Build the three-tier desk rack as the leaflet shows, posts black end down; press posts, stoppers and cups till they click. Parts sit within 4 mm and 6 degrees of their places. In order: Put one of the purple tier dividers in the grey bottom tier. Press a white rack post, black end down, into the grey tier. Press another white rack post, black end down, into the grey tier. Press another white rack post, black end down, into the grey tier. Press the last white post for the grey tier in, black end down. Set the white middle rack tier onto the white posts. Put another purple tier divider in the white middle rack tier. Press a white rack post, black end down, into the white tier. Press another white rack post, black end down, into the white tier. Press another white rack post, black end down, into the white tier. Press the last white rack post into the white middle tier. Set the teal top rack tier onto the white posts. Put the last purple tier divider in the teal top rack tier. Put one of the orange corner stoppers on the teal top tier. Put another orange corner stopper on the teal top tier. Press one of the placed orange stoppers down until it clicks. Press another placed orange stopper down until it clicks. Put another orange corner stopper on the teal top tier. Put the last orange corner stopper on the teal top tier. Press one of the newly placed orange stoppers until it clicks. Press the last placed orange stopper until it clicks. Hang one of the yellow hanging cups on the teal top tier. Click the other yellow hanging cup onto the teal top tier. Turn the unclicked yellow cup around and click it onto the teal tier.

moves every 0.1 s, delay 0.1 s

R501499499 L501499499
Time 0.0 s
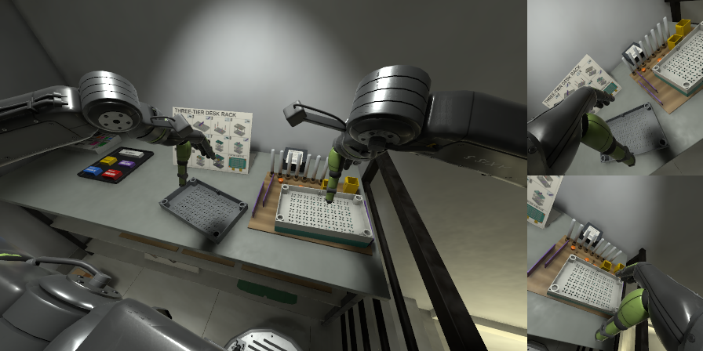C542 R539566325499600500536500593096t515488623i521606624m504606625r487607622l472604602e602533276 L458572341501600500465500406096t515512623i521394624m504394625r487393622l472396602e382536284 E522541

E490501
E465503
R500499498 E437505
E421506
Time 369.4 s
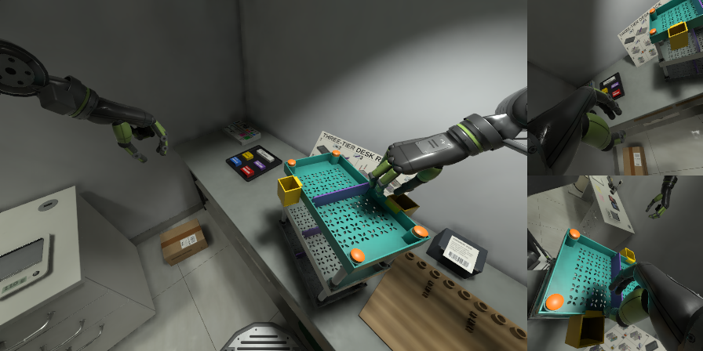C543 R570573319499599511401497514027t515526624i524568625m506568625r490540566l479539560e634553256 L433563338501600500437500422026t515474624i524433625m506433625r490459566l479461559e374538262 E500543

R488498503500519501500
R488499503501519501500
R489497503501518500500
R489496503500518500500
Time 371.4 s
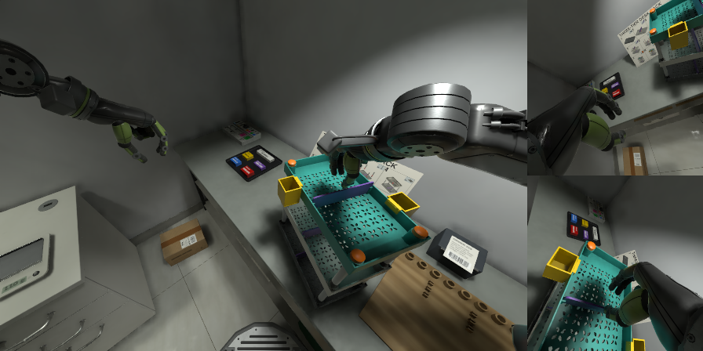C543 R545571328511599504499497600027t515526624i524568625m506568625r490540566l479539560e615541289 L433563338501600500437500422026t515474624i524433625m506433625r490459566l479461559e375538262 E500543

R489500503500518500500e477478517
R490500503500518500500e479473512
R490500502500519501500e477472510
R489500502500519501500e474473510
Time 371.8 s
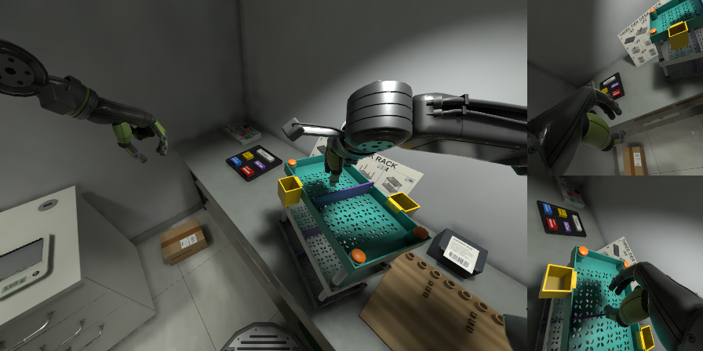C543 R541571330511599500527497596027t515526624i524568625m506568625r490540566l479539560e605530295 L433563338501600500437500422026t515474624i524433625m506433625r490459566l479461559e375537262 E500543

R489500503501518501500e475473507
R490500503501518501500e474473505
R490501503500518501500e472474504
R490501503500518502500e472475502
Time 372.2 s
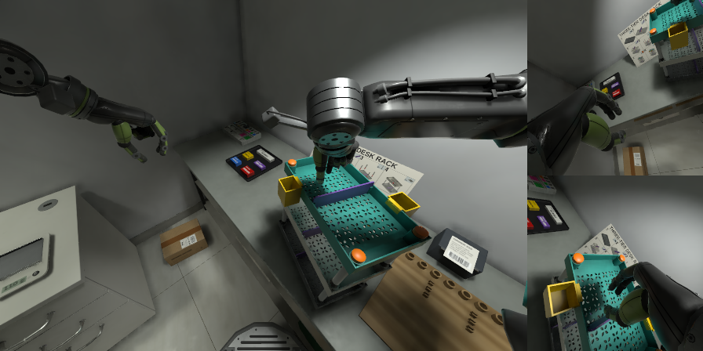C543 R536572332509600498552497585027t515526624i524568625m506568625r490540566l479539560e594519297 L433563338501600500437500422026t515474624i524433625m506433625r490459566l479461559e375537262 E500543

R490501503500519502500e471475500
R490501503500519501500e470477500
R490501503500518501500e469479499
R490501503501518501500e469480497
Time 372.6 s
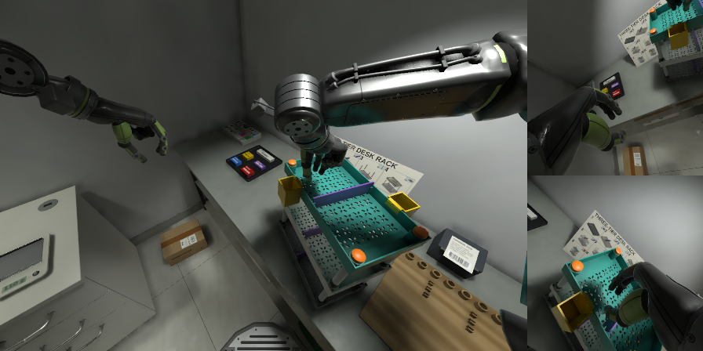C543 R531573334506600495574498567027t515526624i524568625m506568625r490540566l479539560e581509297 L433563338501600500437500422026t515474624i524433625m506433625r490459566l479461559e375537262 E500543

R491501502501518501500e470485498
R491501502500518502500e474494503
R491500503500518502500
R492500503500516501500
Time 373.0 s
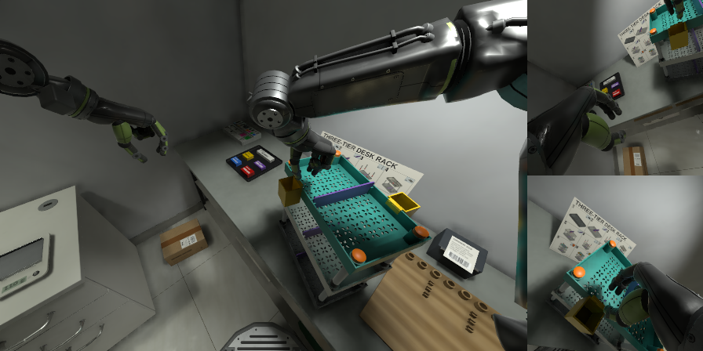C543 R526574335503600495590500544027t515526624i524568625m506568625r490540566l479539560e570505297 L433563338501600500437500422026t515474624i524433625m506433625r490459566l479461559e375537262 E500543

R495500501500512501500
R497500500500508501500
hold
hold
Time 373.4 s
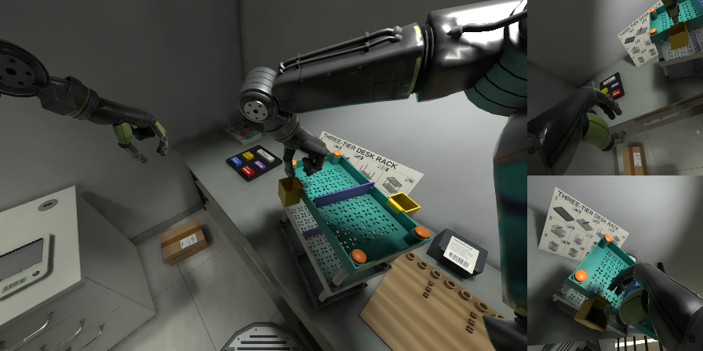C543 R524574336501600494595500532027t515526624i524568625m506568625r490540566l479539560e566506299 L434563338501600500437500422026t515474624i524433625m506433625r490459566l479461559e375537262 E500543

hold
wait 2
R502500499
hold
hold
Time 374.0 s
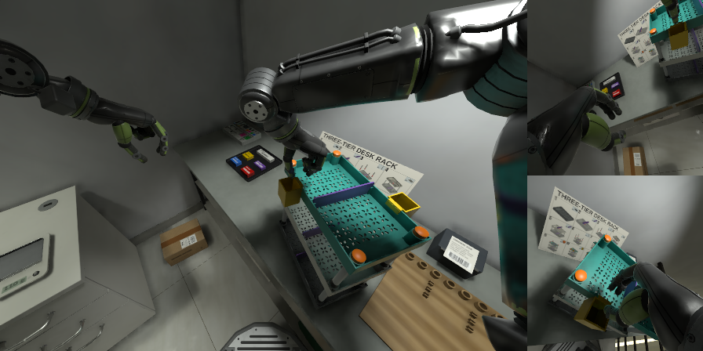C543 R525574336501600494595500532027t515526624i524568625m506568625r490540566l479539560e566506299 L433563338501600500437500422026t515474624i524433625m506433625r490459566l479461559e375538262 E500543

hold
R501502499
R501505499
R501511499
R502515499
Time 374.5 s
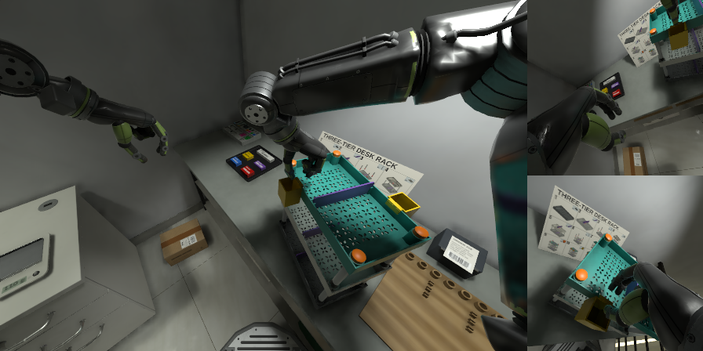C543 R525577336501600495595500532027t515526624i524568625m506568625r490540566l479539560e566507300 L433563338501600500437500422026t515474624i524433625m506433625r490459566l479461559e375538262 E500543

R501516499
R501514499
R501510498
R501506498
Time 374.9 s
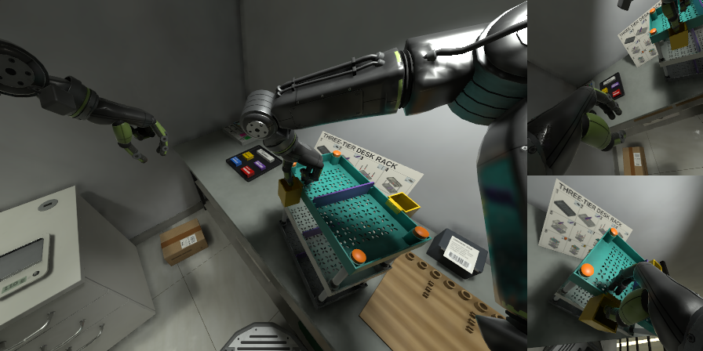C543 R525583336501600494595500532027t515526624i524568625m506568625r490540566l479539560e566510302 L433563338501600500437500422026t515474624i524433625m506433625r490459566l479461559e375537262 E500543

hold
R501500499
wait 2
Rt500504500i500495500m500495500
hold
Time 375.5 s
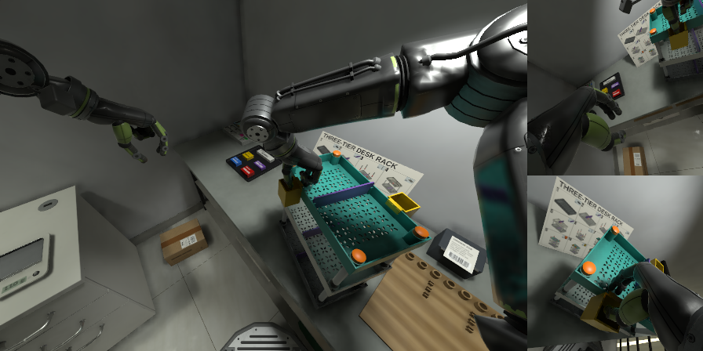C543 R524584336501600494595500532025t515527624i524567626m506567625r490540566l479539560e566511302 L433563338501600500437500422026t515474624i524433625m506433625r490459566l479461559e375538262 E500543

Rt500504500i500494500m500495500
Rt500504500i500494500m500495500
Ri500494500m500495500
Rt500504500i500494500m500495500
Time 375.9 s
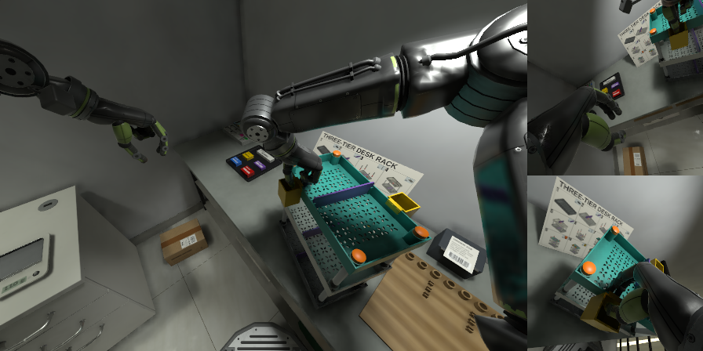C543 R524584336501600494595500532012t515532624i524559626m506560626r490540566l479539560e565511302 L433563338501600500437500422026t515474624i524433625m506433625r490459566l479461559e375538262 E500543

Rt500504500i500494500m500494500
Rt500504500i499499499m500494499
Rt499500500i499497499m500499499
Rt500507498i499495498m500497498r500500499l500500499
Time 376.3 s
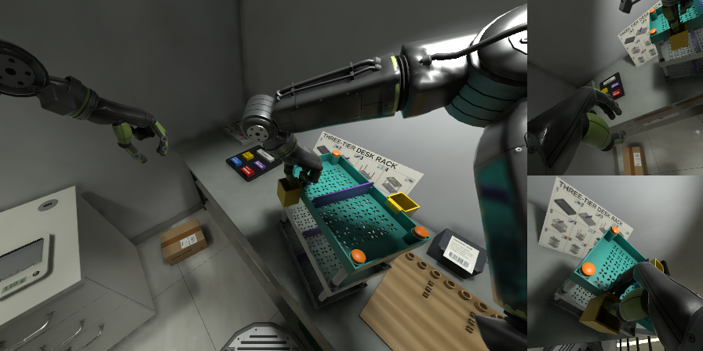C543 R525584336501600494595500532008t515534625i524557626m507556626r490540566l479539560e565511302 L433563338501600500437500422026t515474624i524433625m506433625r490459566l479461559e375538262 E500543

Rt501513495i499492497m499494496r500500497l500500497
Rt502517494i498490497m499492496l501500497
R501497498m499492496r500500497
R501494498r500500497l501501497
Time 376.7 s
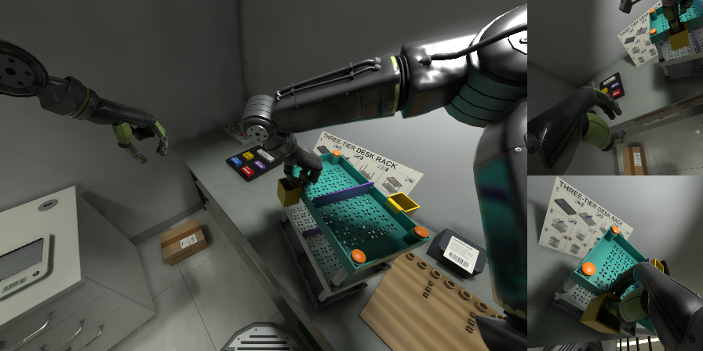C543 R524584336501600494595500532005t515536624i524555626m506556625r490540563l479539557e565510302 L433563338501600500437500422026t515474624i524433625m506433625r490459566l479461559e375538262 E500543

R501488498i498490496
R500480499500499500500r500500497l500500498
R497475498500495500500r500500497l500500498e498488491
R494472496500490500500
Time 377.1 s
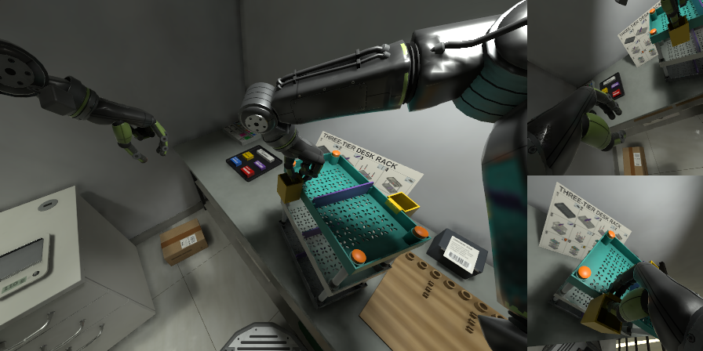C543 R524576336502600494594500535005t515535624i525555626m506556625r491540559l479539554e566507299 L433563338501600500437500422026t515474624i524433625m506433625r490459566l479461559e375538262 E500543

R493473495500486500500
R495476496500484500500i497492497r499501498l500501499
R498480498501482500500
R500483499500481500500
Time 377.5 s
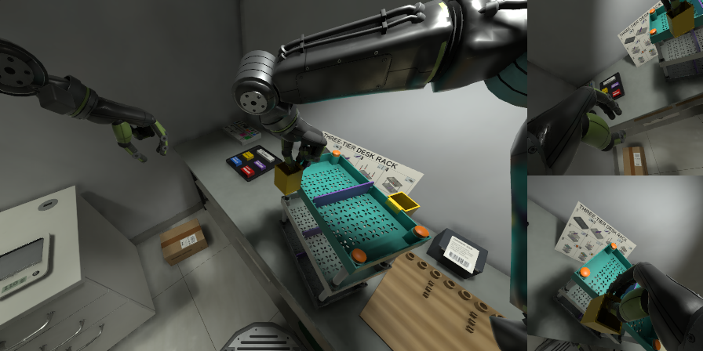C543 R521566335503600495583500556005t515535624i523555626m506556625r490541557l479540552e569502295 L434562338501600500437500422026t515474624i524433625m506433625r490459566l479461559e375537262 E500543

R501485499500481500500m500493497r500501499l500501499
R502486499500481500500
R504488499500482500500
R508490500500482501500r500502499e521499492
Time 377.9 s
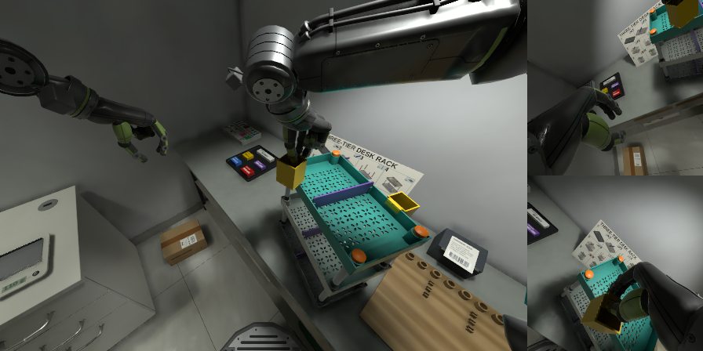C543 R521560335505600496563500577005t515535624i523555626m507556625r490542556l478541551e575501292 L433563338501600500437500422026t515474624i524433625m506433625r490459566l479461559e375537262 E500543

R512494502500481501500
R515497504500481500500
R516499504500482500500
R516499504501482500500
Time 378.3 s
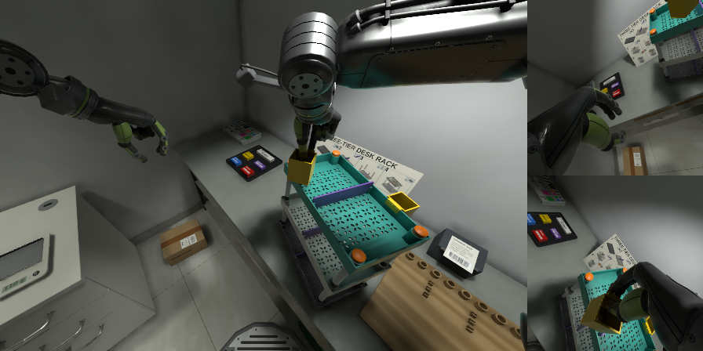C543 R526559337505600497539500592005t515535624i523555626m507556625r490543556l478541551e587504289 L433563338501600500437500422026t515474624i524433625m506433625r490459566l479461559e375537262 E500543

R516499503501481500500
R516499503500481501500
R517499504500482501500
R517499504500482500500
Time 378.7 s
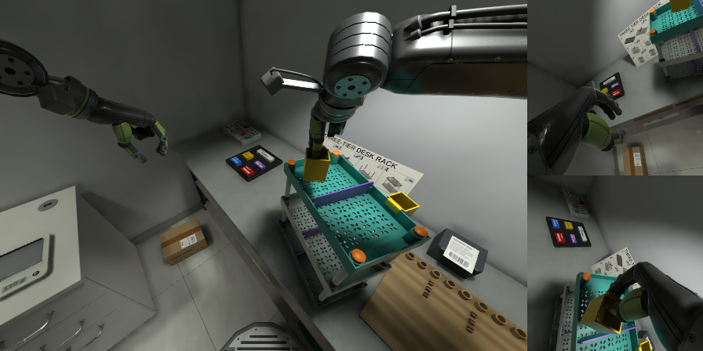C543 R533559339505600499512500599005t515535624i523555626m507556625r490543556l478541551e600510286 L433563338501600500437500422026t515474624i524433625m506433625r490459566l479461559e375538262 E500543

R517500504500481500500e524514489
R517499504500481500500
R517499503500482500500
R516499503500482500500
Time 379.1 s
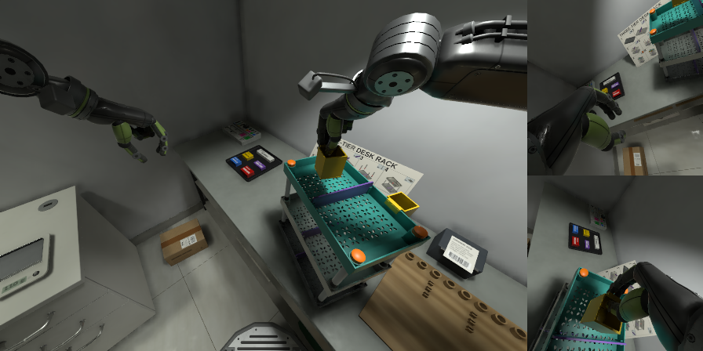C543 R540559341506600501483500599005t515535624i523555626m507556625r490543556l478541551e611517281 L433563338501600500437500422026t515474624i524433625m506433625r490459566l479461559e375538262 E500543

R516499503500481500500
R516499504500481501500
R516499504500481500500
R515499504500482500500
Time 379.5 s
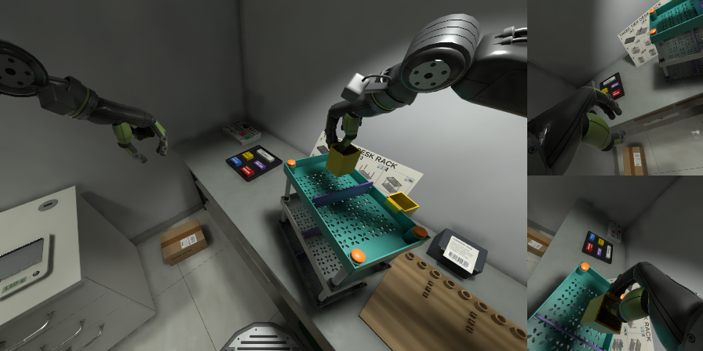C543 R546559343505600502456500590005t515535624i523555626m507556625r490543556l478541551e618524278 L433563338501600500437500422026t515474624i524433625m506433625r490459566l479461559e375538262 E500543

R514500503500482500500
R514500503500481500500
R514499503500481500500
R514500502500481499500e503507499
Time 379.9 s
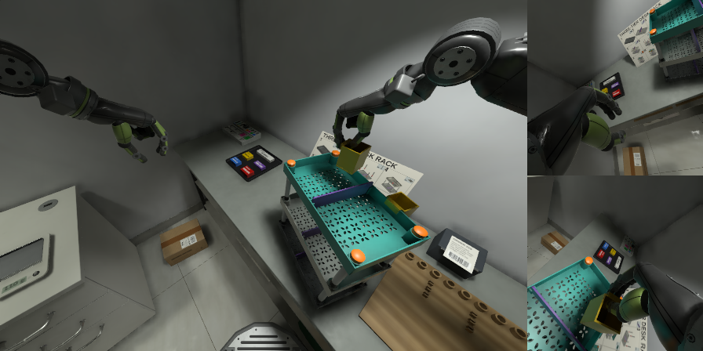C543 R552559345504600503433501574005t515535624i523555626m507556625r490543556l478541551e621530276 L433563338501600500437500422026t515474624i524433625m506433625r490459566l479461559e375538262 E500543

R513500502500481499500e502505500
R513499502500481500500
R513499503500481500500
R513501503500481499500
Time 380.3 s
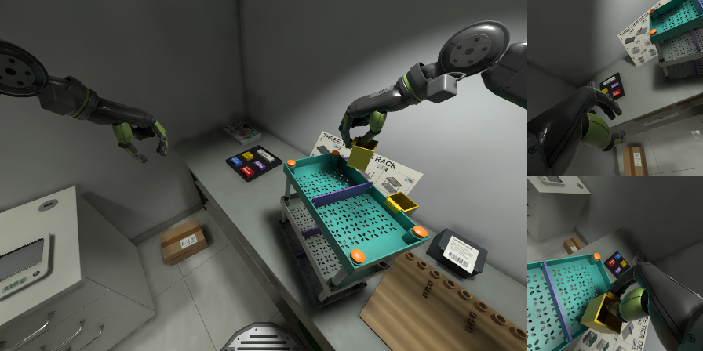C543 R558560347504600504415501552005t515535624i523555626m507556625r490543556l478541551e622533277 L433563338501600500437500422026t515474624i524433625m506433625r490459566l479461559e374538262 E500543

R513500503500481499500
R513499503500482500500
R513499503500482500500
R513500502500481499500
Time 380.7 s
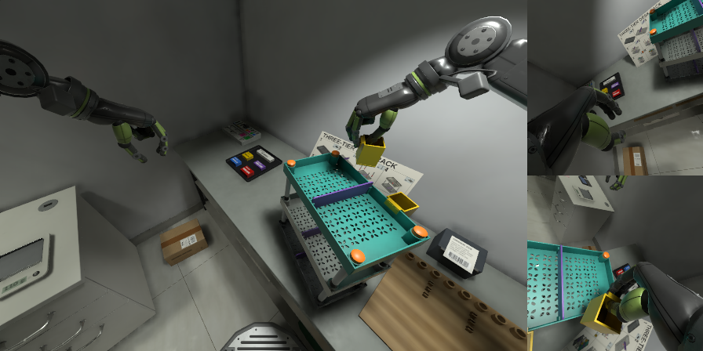C543 R564560348503600505404501527005t515535624i523555626m507556625r490543556l478541551e620535280 L433563338501600500437500422026t515474624i524433625m506433625r490459566l479461559e374538262 E500543

R513500502500481499500
R513499502500481499500e490498512
R512500502500481499500e489497512
R511502502500482499500
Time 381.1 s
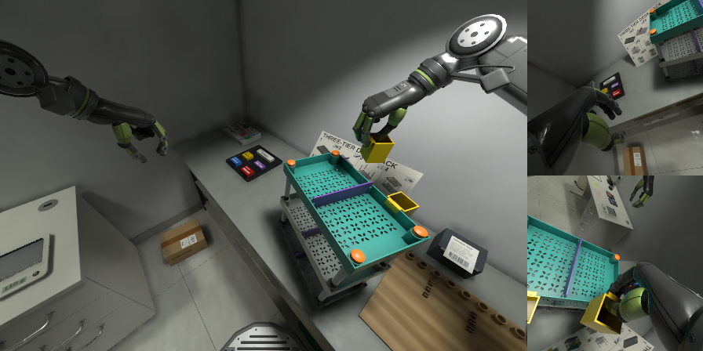C543 R569560350502600506400502498005t515535624i523555626m507556625r490543556l478541551e616535285 L433563338501600500437500422026t515474624i524433625m506433625r490459566l479461559e374538262 E500543

R508506502500482500500
R504510501500482500500
R501512500500485500500
R499511499500490499500
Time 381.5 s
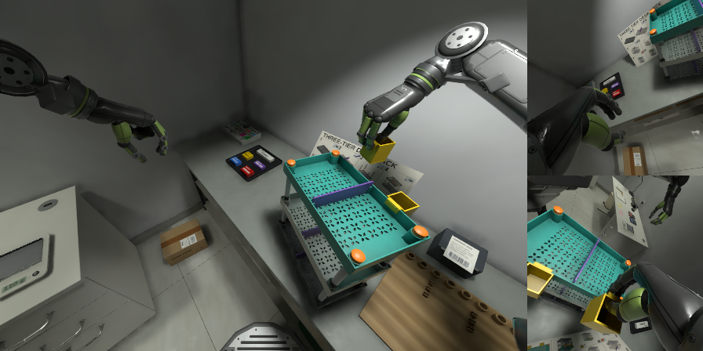C543 R572564351500600507404502472005t515535624i523555626m507556625r490543556l478541551e612537290 L433562338501600500437500422026t515474624i524433625m506433625r490459566l479461559e374537262 E500543

R499507498500495499500
hold
hold
R500499498500500500500
hold
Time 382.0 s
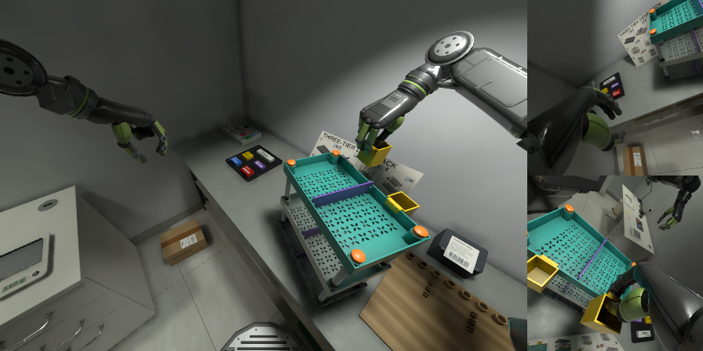C543 R571566350501600506405503468005t515535624i523555626m507556625r490543556l478541551e612537291 L433562338501600500437500422026t515474624i524433625m506433625r490459566l479461559e374537262 E500543

R500499499
R500500499
R499504498499500501500
R497510497497501502500
R495518497496501502500
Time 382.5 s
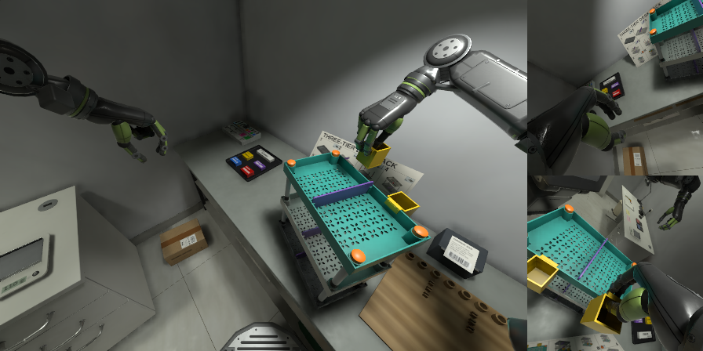C543 R571569350499600504405501468005t515535624i523555626m507556625r490543556l478541551e612539291 L433562338501600500437500422026t515474624i524433625m506433625r490459566l479461559e375537262 E500543

R495522498497501502500e501508501
R497519498498500502500
R499513498
R499506498
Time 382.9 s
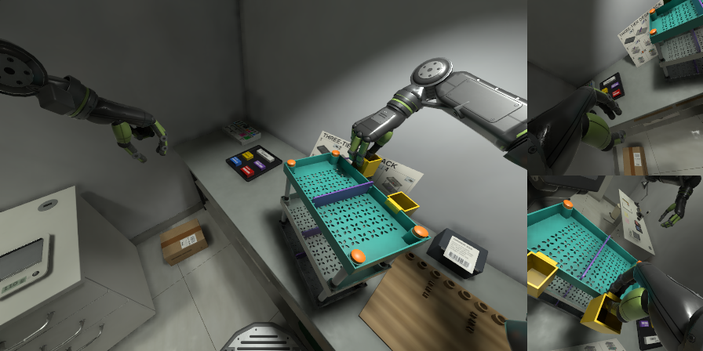C543 R569577349497600501405498469005t515535624i523555626m507556625r490543556l478541551e613542291 L433563338501600500437500422026t515474624i524433625m506433625r490459566l479461559e374538262 E500543

hold
hold
hold
Rt502517494i499492497
hold
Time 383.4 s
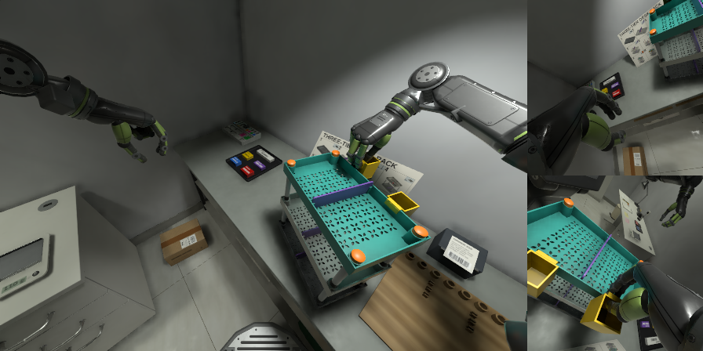C543 R569578349497600501405498469005t515535624i523555626m507556625r490543556l478541551e613542291 L433563338501600500437500422026t515474624i524433625m506433625r490459566l479461559e374538262 E500543

hold
R499499499
hold
hold
